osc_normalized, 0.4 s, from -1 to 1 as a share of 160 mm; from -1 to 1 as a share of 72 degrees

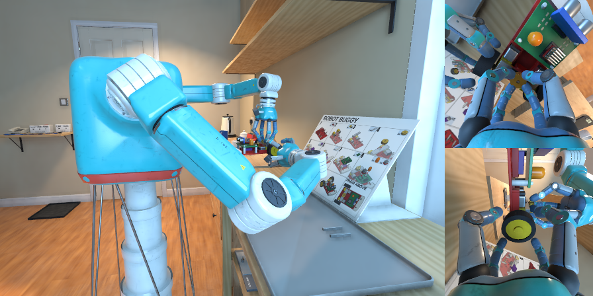R 481 -12 952, 0 100 1, 70 -1 71, 70, tips 0 -42 123, 41 0 123, 0 41 123, -41 0 123. L 465 54 986, -7 3 -100, -99 13 7, 19, tips 0 16 122, 17 0 122, 0 -16 122, -15 0 122. Base. Camera 63 -761 1111, 27 95 -17, 96 -27 -1

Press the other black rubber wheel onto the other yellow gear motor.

[-0.002, -0.021, 0.002, 0.000, 0.000, 0.000, -0.22, 0.000, 0.000, 0.000, 0.000, 0.000, 0.000, 0.000, 0.000, 0.000, 0.000, 0.000, 0.000, 0.000, 0.000, 0.000, 0.000, 0.000, 0.000, 0.94, 0.000, 0.000, 0.000, 0.000, 0.000, 0.000, 0.000, 0.000, 0.000, 0.000, 0.000, 0.000, 0.000, 0.000, 0.000]
